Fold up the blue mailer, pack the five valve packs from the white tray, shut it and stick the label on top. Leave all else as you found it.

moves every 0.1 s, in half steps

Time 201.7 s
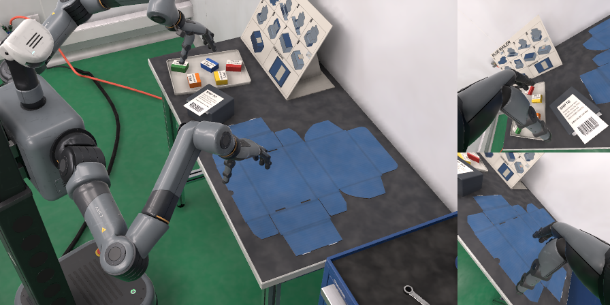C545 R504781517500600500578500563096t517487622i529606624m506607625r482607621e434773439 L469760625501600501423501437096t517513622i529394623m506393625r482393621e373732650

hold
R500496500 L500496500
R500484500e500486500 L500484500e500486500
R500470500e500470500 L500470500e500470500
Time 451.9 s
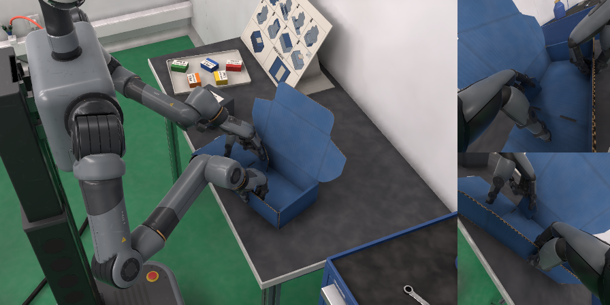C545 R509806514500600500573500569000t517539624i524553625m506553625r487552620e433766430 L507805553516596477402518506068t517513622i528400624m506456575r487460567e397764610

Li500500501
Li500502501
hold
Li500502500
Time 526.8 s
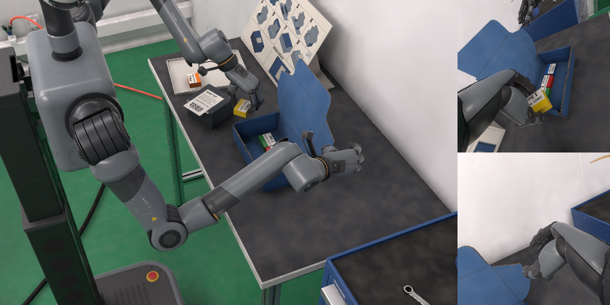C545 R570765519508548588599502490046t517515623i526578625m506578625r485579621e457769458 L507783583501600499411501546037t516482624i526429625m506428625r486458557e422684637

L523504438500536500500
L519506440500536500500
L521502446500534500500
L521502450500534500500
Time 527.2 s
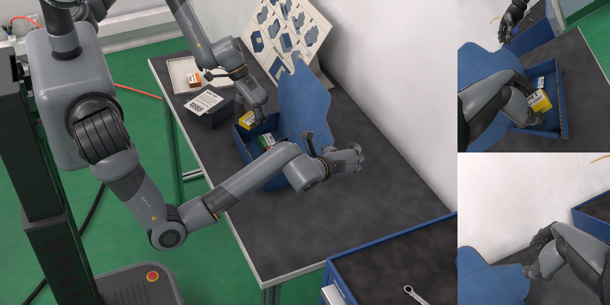C545 R570765520508548587599502490046t517515623i526578625m506578625r485579621e457769458 L512784571500600499427501568037t516482624i526429625m506428625r486458557e437678627

L524502454500534500500
L523506455500534500500
L522510457500536500500e556486425
L521512459500536500500e548502432
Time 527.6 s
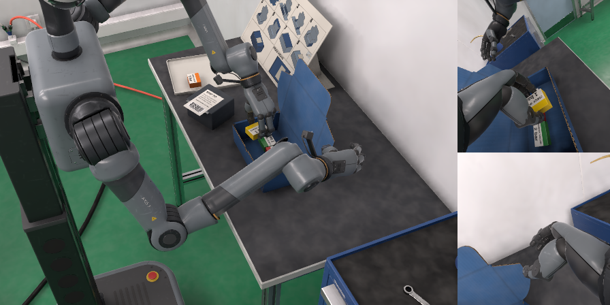C545 R570765519508548588599502490046t517515623i526578625m506578625r485579621e457769458 L517786561500600499448501585037t516482624i526429625m506429625r486458557e451671610

L520524456500532500500e545518438
L520542447500526500500e545538442
L517564453500520500500
L514584469498512499500
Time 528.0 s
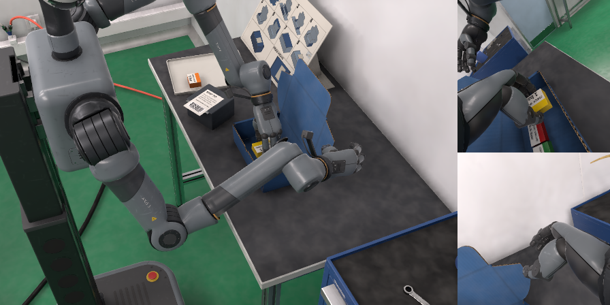C545 R570765519508548587599502490046t517515623i526578625m506578625r485579621e457769458 L521794551500600500463500593037t516482624i526429625m506429625r486458557e461679597

L508584488498506499500e513588505
L501570498t503481496m500509497e503576515
L498546504
L499524502
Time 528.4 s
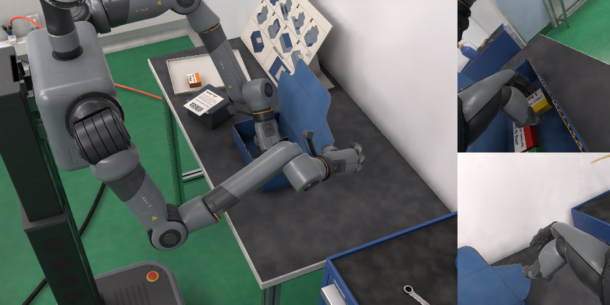C545 R570765520508548587599502490046t517515623i526578625m506578625r485579621e457769458 L522810550500600499466501594037t517482624i526429625m506429624r486458557e463695598

L498510499
L501502498
hold
hold
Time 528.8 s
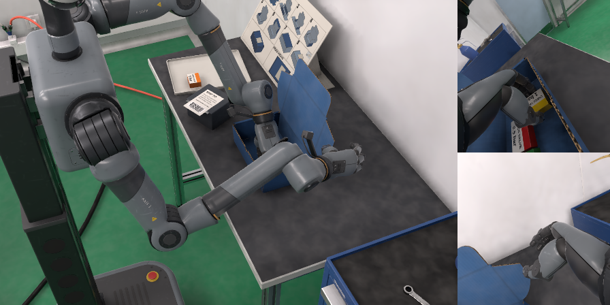C545 R570765519508548588599502490046t517515623i526578625m506578625r485579621e457769458 L522811550500600499466501594037t517482624i526429625m506429624r486458557e463696598

hold
L500502500
L501504498
hold
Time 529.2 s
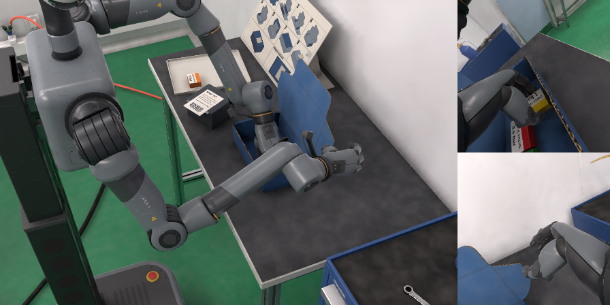C545 R570765519508548588599502490046t517515623i526578625m506578625r485579621e457769458 L522811550500600499466501594037t517482624i526429625m506429624r486458557e463697598

hold
hold
Lt501491499i500505499m500505499
Lt500499500i500501500m500501500
Lt500501500i500499500m500499500
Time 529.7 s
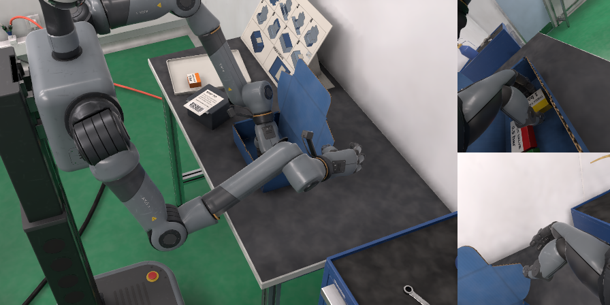C545 R570765519508548588599502490046t517515623i526578625m506578625r485579621e457769458 L522811550500600499466501594039t517483624i526428625m506428625r486458557e463697598

Lt500501500i500498500m500498500
Lt500501500i500497500m500497500
Lt500502500i500497500m500497500
Lt500504500i500495500m500495500r500501504
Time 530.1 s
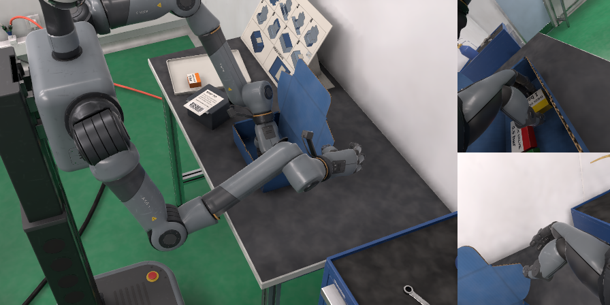C545 R570765519508548588599502490046t517515623i526578625m506578625r485579621e457769458 L522811550500600499466501594044t517485624i526425625m506425625r486458557e463697598

Lt500502500r500502506
Lt500500499r500502507
Lt500499500r500501506
hold
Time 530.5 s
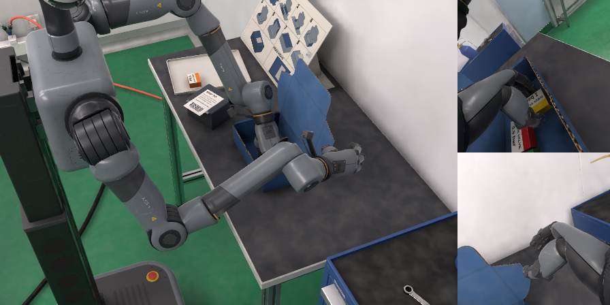C545 R570765519508548588599502490046t517515623i526578625m506578625r485579621e457769458 L522811550500600499466501594048t517486624i526421625m506421625r487460565e463697598

hold
L500478500r500500501
L499454502i500499500m500499500r500500501
L497426505501496498500
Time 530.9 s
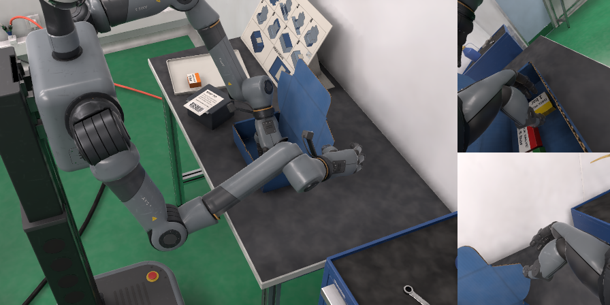C545 R570765519508548588599502490046t517515623i526578625m506578625r485579621e457769458 L522805550500600499466501594048t517486624i526421625m506421625r487460566e463692598

L494412512500492500500t500502500i500498500m500498500
L486414527500488500500i500498500m500498500
L478428543499484502500i500498500m500498500
L476452546499474502500
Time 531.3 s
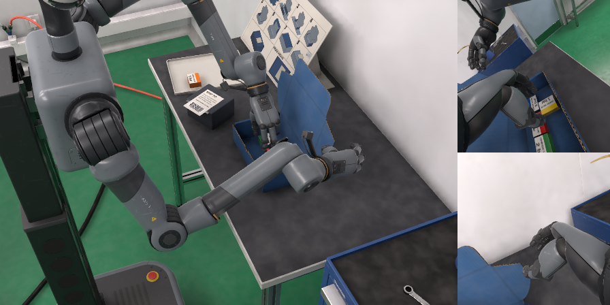C545 R570765519508548588599502490046t517515623i526578625m506578625r485579621e457769458 L519787557501600499455501589052t517487624i527419625m506419625r487460567e456677605

L479472545502468501500t500501500i500499500m500499500
L479484541502466501500t500501500i500499500m500499500
L479488541500466500500t500502500i500498500m500498500
L477492545500466500500
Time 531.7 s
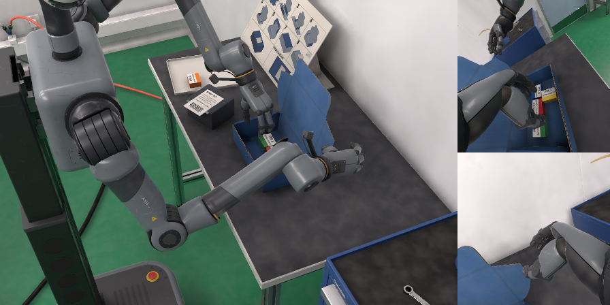C545 R570765519508548588599502490046t517515623i526578625m506578625r485579621e457769458 L514784566501600499434501575055t517489624i527418625m506417625r487460567e446674618

L476494546499466502500
L476496546499466502500
L476496548500464500500t500502500i500499500m500499500
L476496553501464498500
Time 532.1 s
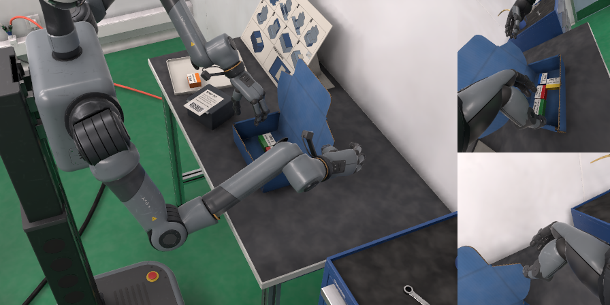C545 R570765519508548588599502490046t517515623i526578625m506578625r485579621e457769458 L509783577501600499416501554057t517490624i527417625m506416625r487460567e432680631

L473498558500466500500i500498500m500498500
L472500560500466500500
L473500562500466500500t500501500
L471498566500466500500i500499500
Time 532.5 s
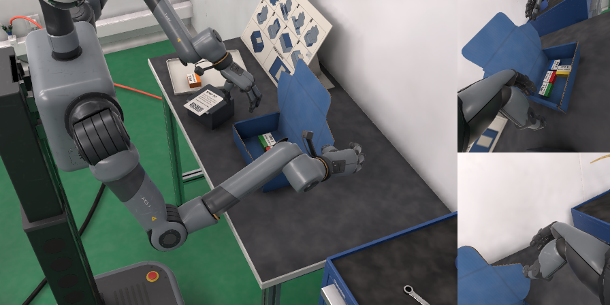C545 R570765519508548588599502490046t517515623i526578625m506578625r485579621e457769458 L503783591501600499405501531060t517491624i527415625m506415625r487460567e418685639

L468498567500464500500t500502500i500499500m500499500
L467498569502466501500i500499500
L468500571502466501500t500502500i500498500m500498500
L467500573500466500500
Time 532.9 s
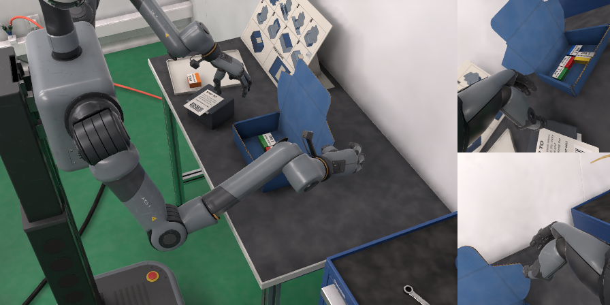C545 R569765519508548588599502490046t517515623i526578625m506578625r485579621e457769458 L496782606501600500400501505063t517493624i527414625m506414625r487460567e404687642

L464502571500466500500i500499500
L457502577500472500500
L448504581500480500500
L442504583500488500500
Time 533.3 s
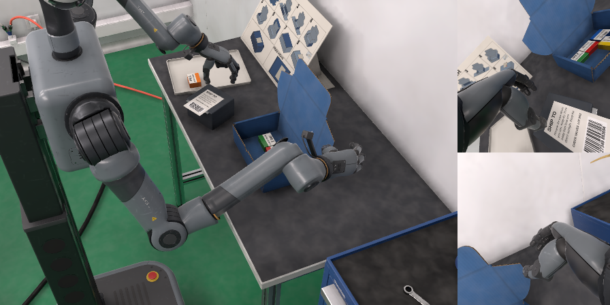C545 R570765519508548588599502490046t517515623i526578625m506578625r485579621e457769458 L486783623501600500401501486064t517493624i527413625m506413625r487460567e390686642

L439506581500490500500
L439508581499490502500
L442512578499492502500
L445520582502494501500
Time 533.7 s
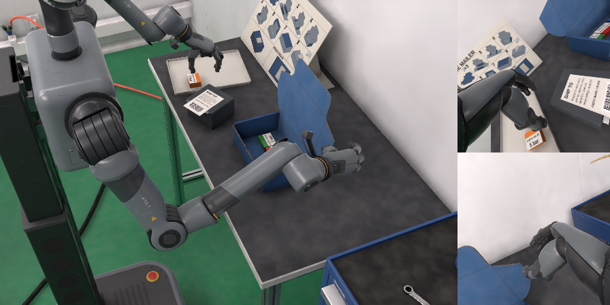C545 R569765519508548588599502490046t517515623i526578625m506578625r485579621e457769458 L472785641501600500402501479064t517493624i527413625m506413625r487460567e378683640

L451528583502494501500
L467526560
L483520534
L492516521
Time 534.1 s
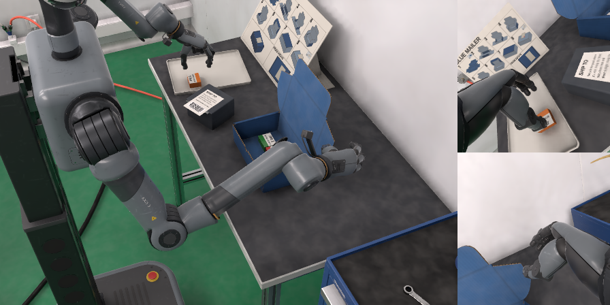C545 R569765520508548587599502490046t517515623i526578625m506578625r485579621e457769458 L466790652501600500403501478064t517493624i527413625m506413625r487460567e375684639

L493516519
L490516520
L490516520
L489518521
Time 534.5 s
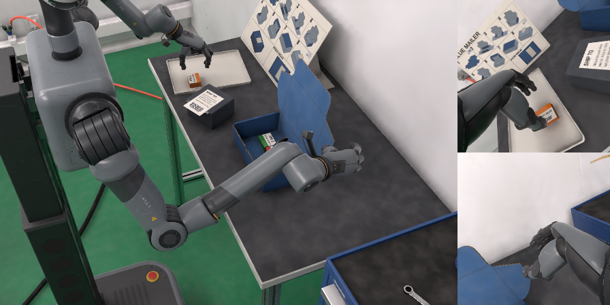C545 R569765519508548588599502490046t517515623i526578625m506578625r485579621e457769458 L464794657500600501403500478064t517493624i527413625m506413625r487460567e376685640

L492526516
L495534511
L497540510
L497542510
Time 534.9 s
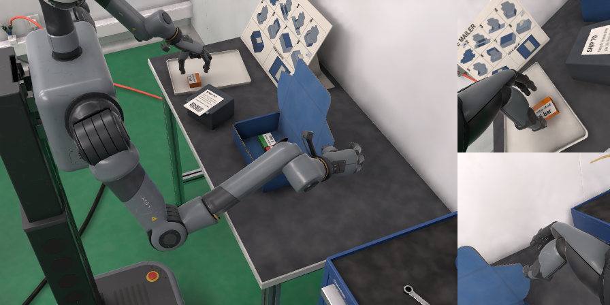C545 R570765519508548588599502490046t517515623i526578625m506578625r485579621e457769458 L463801659500600500403500478064t517493624i527413625m506413625r487460567e376692641

L498542508
L499544506
L499544502
L499528497
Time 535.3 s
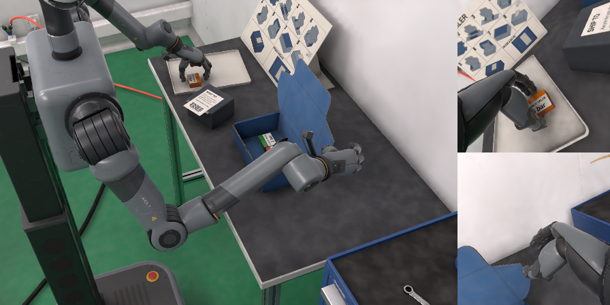C545 R570765520508548587599502490046t517515623i526578625m506578625r485579621e457769458 L463811660500600500403500478064t517493624i527413625m506413625r487460567e376702642

hold
L500500500
hold
Lt500499500i500502500m500503500
L501500498t500496500i500505500m500505500
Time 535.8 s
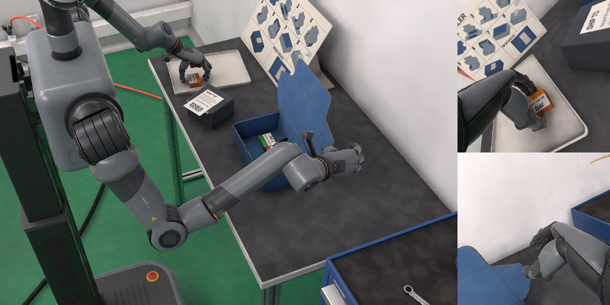C545 R570765519508548588599502490046t517515623i526578625m506578625r485579621e457769458 L463811660501600501403501478063t517493624i527414625m506414625r487460567e376703642

L499502497t500494500i499507500m500508500
Lt500490500i499511500m500511500
L501500498t500490500i499512500m500512500
Lt500490500i499512500m500512500
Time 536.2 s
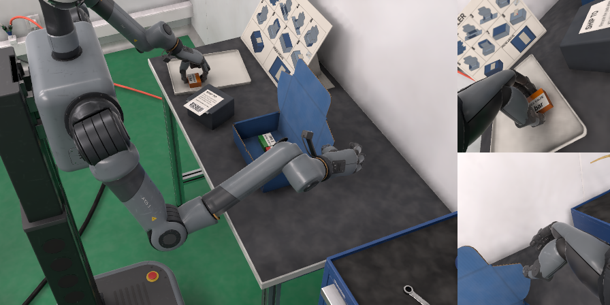C545 R569765519508548588599502490046t517515623i526578625m506578625r485579621e457769458 L463811660501600501403501478040t517483624i526427625m506427625r487460567e376703642

Lt500494500i499506500m500506500
Lt500498499i500501499m500501499
Lt501490498i500504499m500504498r500500498
Lt501483496i499507498m500507497r500500497
Lt501481496i499509498m500509497
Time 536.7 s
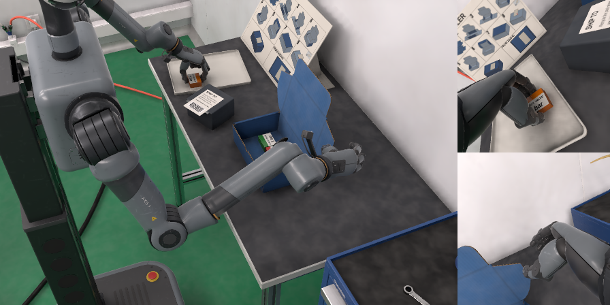C545 R569765520508548588599502490046t517515623i526578625m506578625r485579621e457769458 L463811660501600500403501478037t517482623i526428625m506428625r487460564e376703642

Lt501481496i499511498m500511497r500500497
Lr500500497
hold
Lr500500497
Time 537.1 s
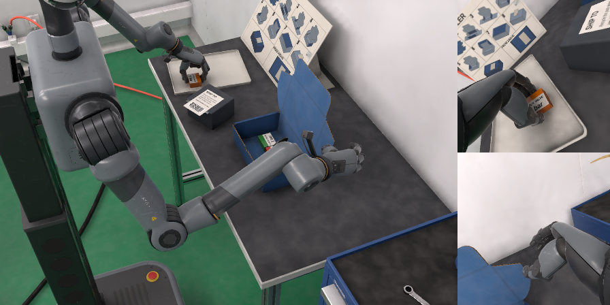C545 R570765520508548588599502490046t517515623i526578625m506578625r485579621e457769458 L463811660501600500403501478037t516482623i526429625m506429625r487460561e376703642

L498496499
L500478500
L503458499r500499498
L505450496
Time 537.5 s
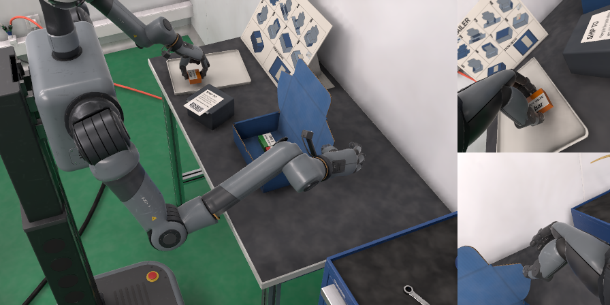C545 R569765520508548588599502490046t517515623i526578625m506578625r485579621e457769458 L463806660501600501403501478037t516482623i526429625m506429625r487459559e376699641

L505450491
L505454491t502481497r500499499
L504456493
L505462489
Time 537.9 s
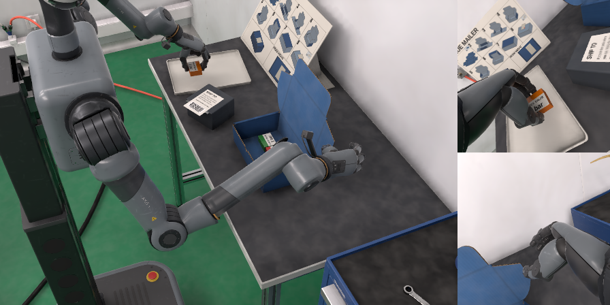C545 R570765520508548588599502490046t517515623i526578625m506578625r485579621e457769458 L464796658501600501403501478037t516482624i526429625m506429625r487458557e376689640

L509470482
L513476475e506478496
L514478473
L515478474
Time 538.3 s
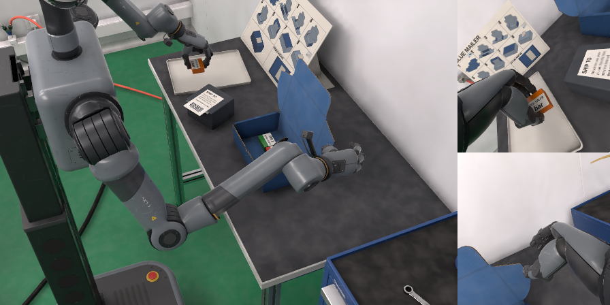C545 R570765519508548588599502490046t517515623i526578625m506578625r485579621e457769458 L467791653501600500403501477037t516482624i526429625m506429625r487458557e377684640

L514480473
L527474455500502500500
L544470431
L560472418500506500500
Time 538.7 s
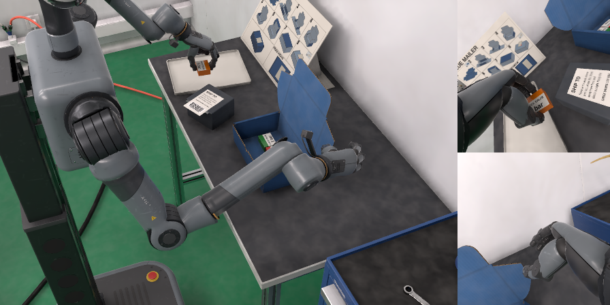C545 R569765520508548587599502490046t517515623i526578625m506578625r485579621e457769458 L474785641501600500402501479037t516482624i526429625m506429625r487458557e378683640

L567480417500510500500
L569486421500510500500e562508511
L569490421500512500500e570506509
L560492423501518498500e564506506
